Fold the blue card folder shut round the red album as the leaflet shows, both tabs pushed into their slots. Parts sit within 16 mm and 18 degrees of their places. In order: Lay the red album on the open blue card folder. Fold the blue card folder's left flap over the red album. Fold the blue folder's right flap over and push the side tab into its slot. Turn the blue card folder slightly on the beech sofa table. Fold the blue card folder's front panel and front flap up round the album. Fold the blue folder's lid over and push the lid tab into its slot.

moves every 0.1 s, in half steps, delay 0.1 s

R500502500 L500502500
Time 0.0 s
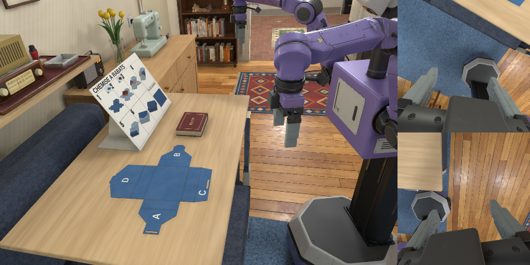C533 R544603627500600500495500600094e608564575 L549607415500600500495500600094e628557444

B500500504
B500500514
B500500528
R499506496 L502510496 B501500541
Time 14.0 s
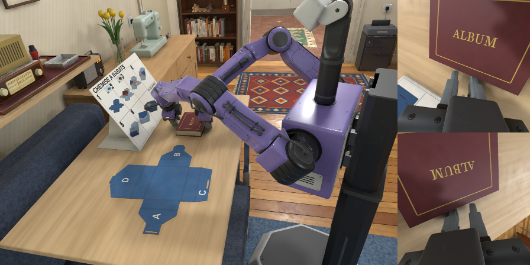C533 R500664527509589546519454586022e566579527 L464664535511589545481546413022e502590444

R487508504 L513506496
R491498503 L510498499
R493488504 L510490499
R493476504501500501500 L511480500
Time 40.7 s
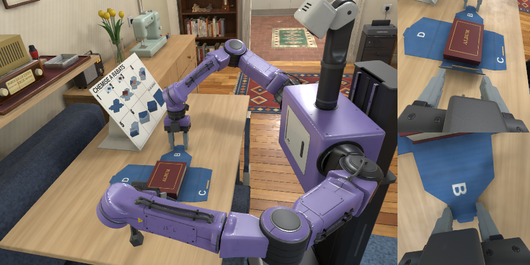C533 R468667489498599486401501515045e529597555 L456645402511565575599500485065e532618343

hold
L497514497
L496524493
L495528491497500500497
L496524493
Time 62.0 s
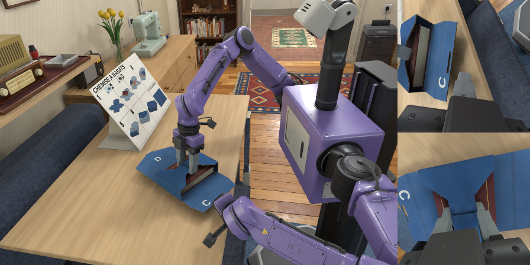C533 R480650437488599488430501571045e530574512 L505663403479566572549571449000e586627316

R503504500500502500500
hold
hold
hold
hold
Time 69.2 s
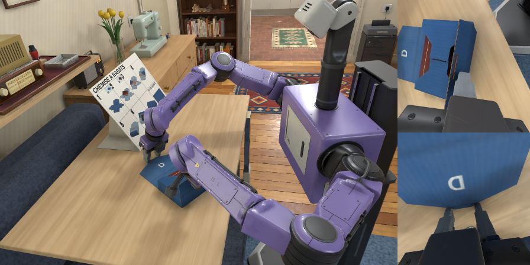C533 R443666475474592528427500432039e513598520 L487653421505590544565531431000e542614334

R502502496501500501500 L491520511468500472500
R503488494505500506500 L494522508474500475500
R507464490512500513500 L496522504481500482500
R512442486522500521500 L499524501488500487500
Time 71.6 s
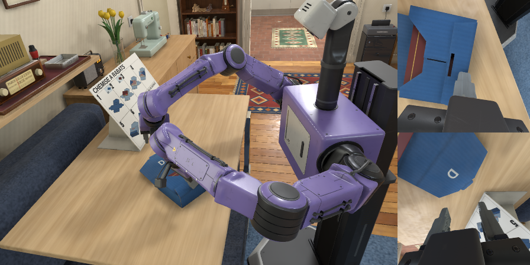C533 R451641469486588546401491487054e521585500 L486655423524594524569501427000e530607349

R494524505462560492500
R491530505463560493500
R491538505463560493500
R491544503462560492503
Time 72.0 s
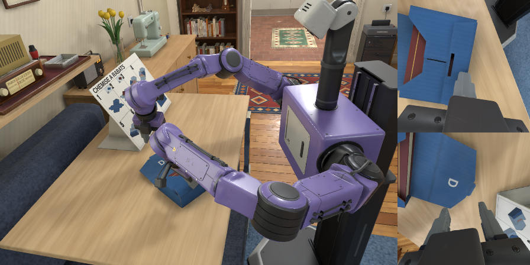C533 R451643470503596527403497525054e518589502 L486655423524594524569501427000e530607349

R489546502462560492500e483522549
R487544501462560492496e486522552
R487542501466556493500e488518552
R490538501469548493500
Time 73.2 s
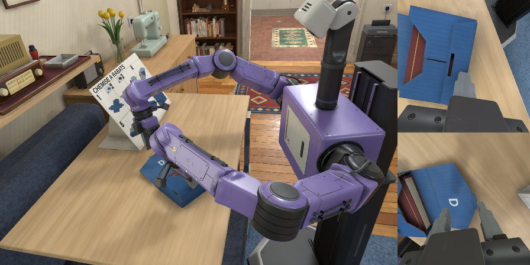C533 R448654470515598485433521571052e515594516 L486655423524594524569501427000e530607349

hold
hold
R497510500
hold
R497510500
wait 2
R500534500500502500500
R503560500
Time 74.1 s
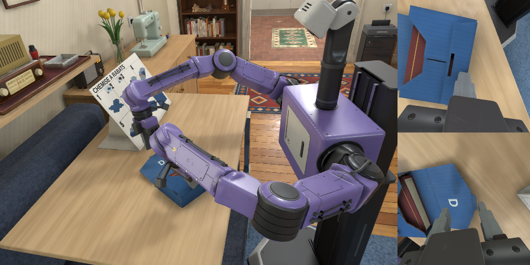C533 R448654470515598485433521571052e515594516 L486655423524594524569501427000e530607349

R503570500
R504562499
R504544496
R507528493
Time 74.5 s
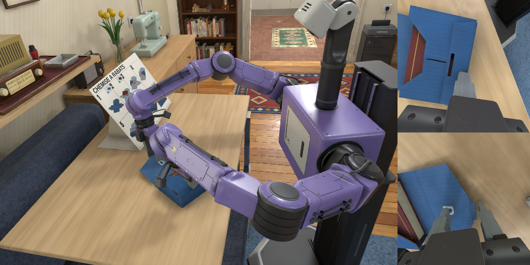C533 R449663470515598485434521572052e514596517 L486655423524594524569501427000e530607349

R504510493
R503494494
R503478494501500501500
R507464490503500503500
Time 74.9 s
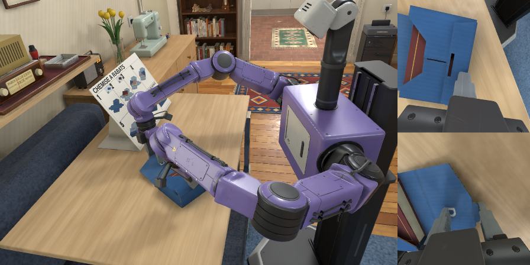C533 R449663469514598485434521572052e514596517 L486655423524594524569501427000e530607349

R513446482506500503500
R522432474507500504500
R531432466510500507500
R535438462511500509484
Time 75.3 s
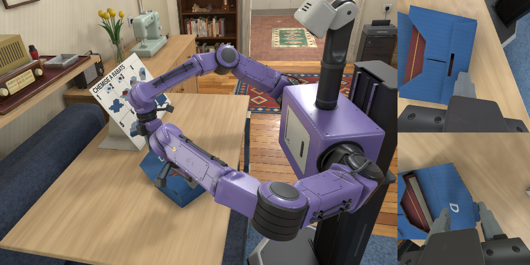C533 R452652467512599488433517573053e517590516 L486655423524594524569501427000e530607349

R531452466512500510500
R524464472512500510470e525468485
R512478483511500512500
R503486494511500512487
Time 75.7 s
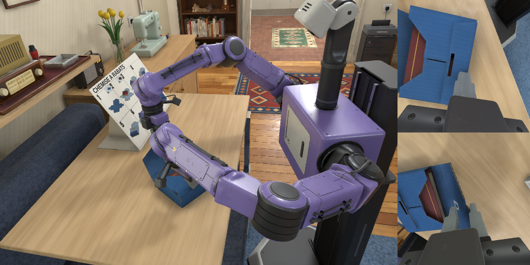C533 R457643461505600496433507574023e522582512 L486655423524594524569501427000e530607349

R494498503514500512500
R488508511515500513500
R477528522512500510500
R466546534508500509500
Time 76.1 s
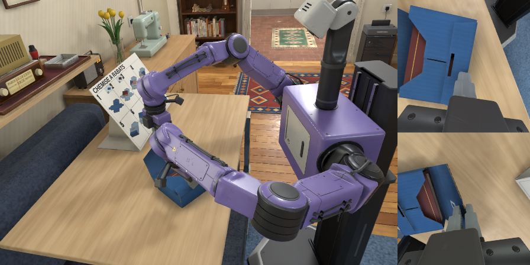C533 R456641462497600503433496574010e524579510 L486655423524594524569501427000e530607349

R462560538505500506500
R463568537507500504500
R469574532508500506500
R474582527510500507500
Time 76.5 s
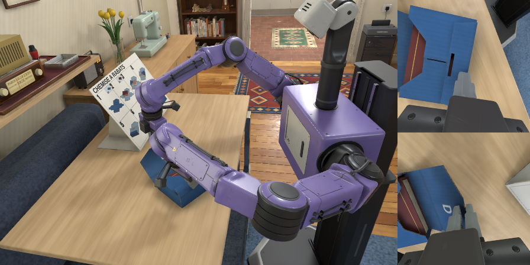C533 R450649468494600507433490573010e522582511 L486655423524594524569501427000e530607349

R481582521511500509500
R485580514511500509500
R491566508508500509500
R497554506507500507500e495508494
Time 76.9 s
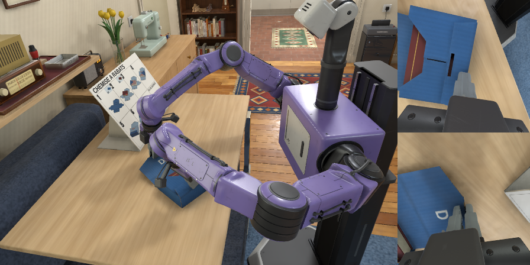C533 R447661472488598513434482573010e520585510 L486655423524594524569501427000e530607349

R503536500e496506498
R507522496501500499500
R510514490493500493500
R513512488488500487500
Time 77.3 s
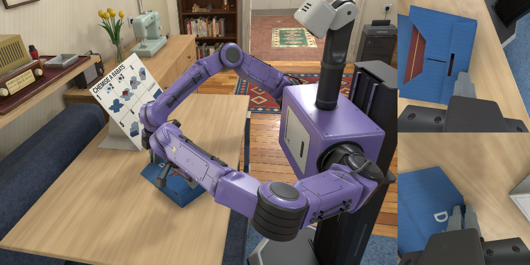C533 R447666472486598515434479572010e519586509 L486655423524594524569501427000e530607349

R512518489482500484500
R507522490481500482500
R503522494483500485500
R502520496489500488500
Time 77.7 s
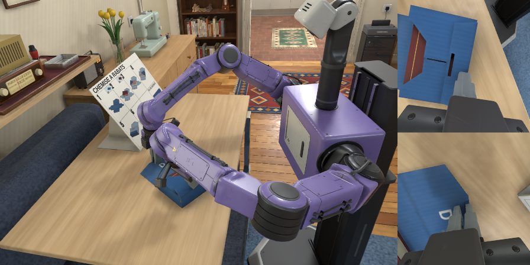C533 R448666471493600507433490573009e518588512 L486655423524594524569501427000e530607349

R502512496
R497506497
R493504504495500494500
R488502508489500491526
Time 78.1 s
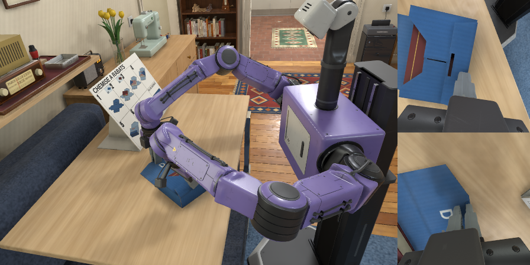C533 R448666470498600503433497574010e517590513 L486655423524594524569501427000e530607349

R494504503483500485500
R507504490479500481540
R519502479477500478530
R522500474478500479500
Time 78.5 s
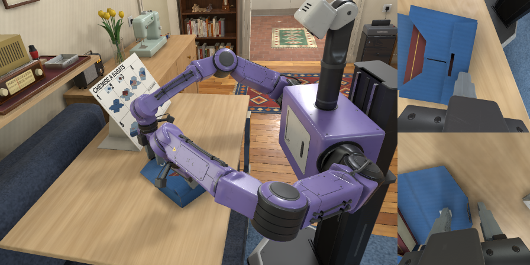C533 R448665470507600493433510573064e515593516 L486655423524594524569501427000e530607349

R516502482485500487500
R507506490
R502508496497500497500
hold
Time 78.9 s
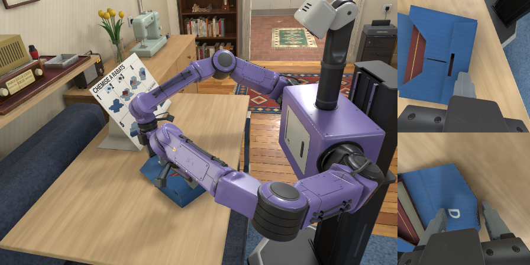C533 R451664467514598485434521572066e514595517 L486655423524594524569501427000e530607349

hold
hold
R506510500
R511508498500502500500
R513498496
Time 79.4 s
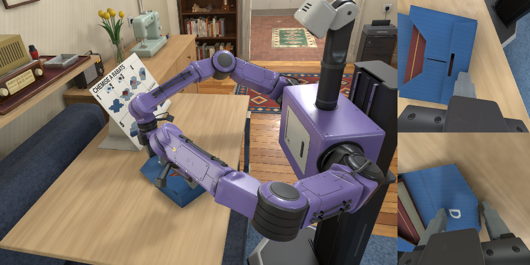C533 R451664467515598484434522572066e514595517 L486655423524594524569501427000e530607349

R509486495
R506474495501500501500
R507466490504500502500
R513454485507500504500
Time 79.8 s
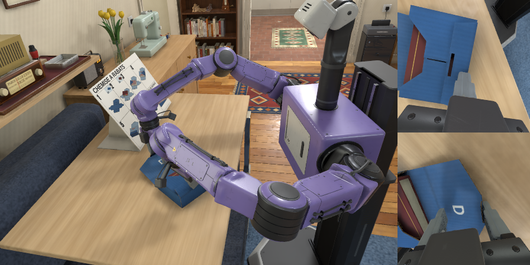C533 R453661466514598484435521573066e516592518 L486655423524594524569501427000e530607349

R519444477508500506500
R526442470511500509500e527456485
R531444463514500512500e530454480
R537452457517500515500
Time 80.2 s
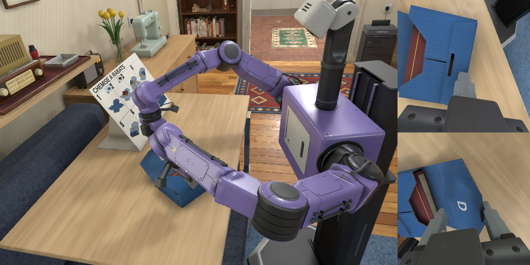C533 R456652464511599488434516573066e519586516 L486655423524594524569501427000e530607349

R540460455516500518482
R547466451509500516500
R553470451500500514467
R557478455491500514500
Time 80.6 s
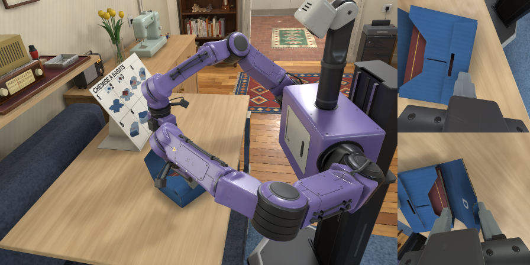C533 R463642456500600498433502575049e526577511 L486655423524594524569501427000e530607349

R558486459487500515496
R559494461484500515500
R562504461484500515500
R562516461484500515500e540474525
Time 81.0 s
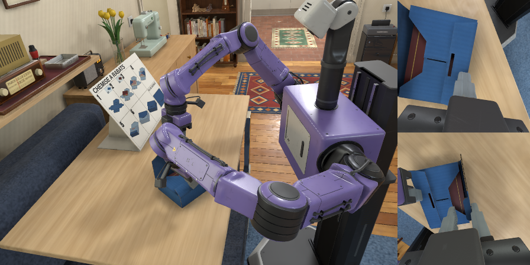C533 R472637449492599493433500574028e534570514 L486655423524594524569501427000e530607349

R561526460485500517500e538478520
R555536462484500515500
R546542465485498514500
R536550471488500511500
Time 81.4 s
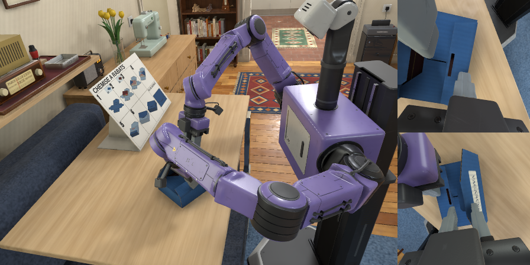C533 R484639441481597483433500575028e541566517 L486655423524594524569501427000e530607349

R529554475491500508500 L503520497
R520556484
R515550489 L504518496
R509536495
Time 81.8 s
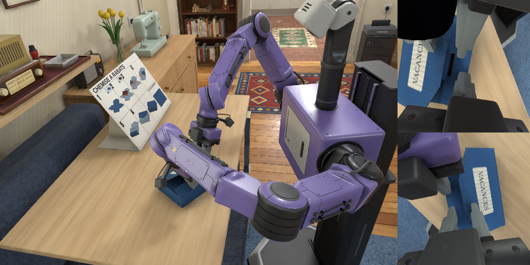C533 R490647437475594477433501574028e544564515 L486655423524594524569501427000e530607349

hold
R500512500
hold
hold
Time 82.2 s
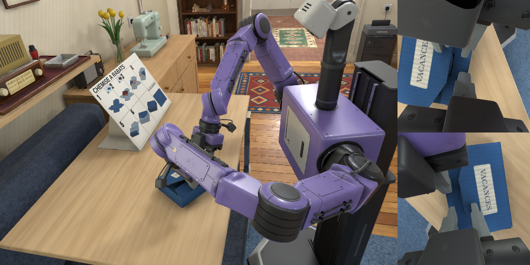C533 R491650436475594477433501574028e543564514 L486655422524594524569501427000e531607348

R499514499
R499518499
R500522500
R500522500
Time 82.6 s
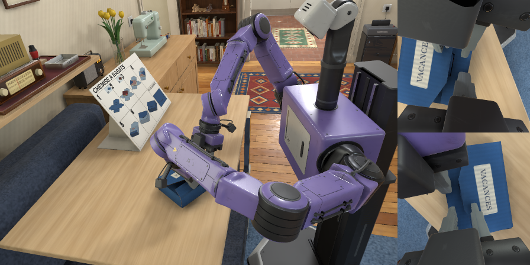C533 R491651436476594477433501574028e543564514 L486655422524594524569501427000e531607348

R500522500
R500522500
R499522501
R499520501
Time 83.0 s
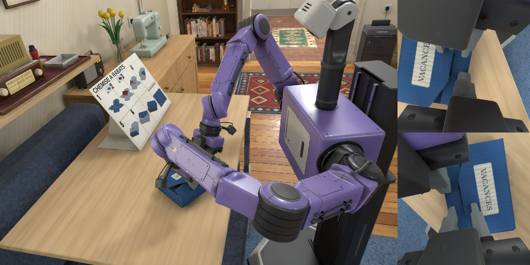C533 R491653436476594477433501574028e543564513 L486655422524594524569501427000e531607348

R499518501
R497518500
R497518500500500500500
R497516500
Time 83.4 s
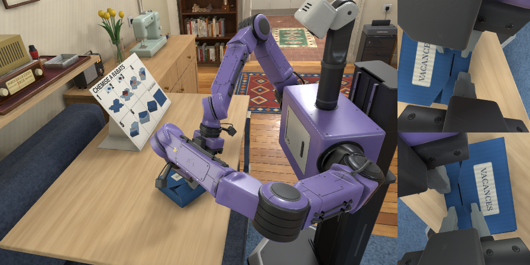C533 R491654436475594477433501574028e543564512 L486655422524594524569501427000e531607348

R499510501
R499502501
R499492501
R500482500
R500484500
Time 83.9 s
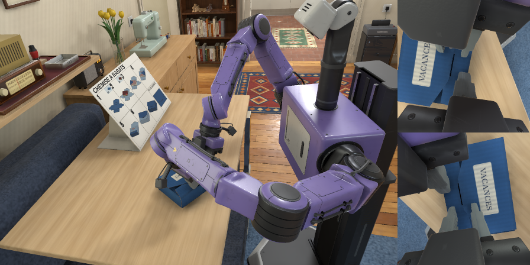C533 R491653436475594477433501574028e543564513 L486655422524594524569501427000e531607348

hold
hold
hold
hold
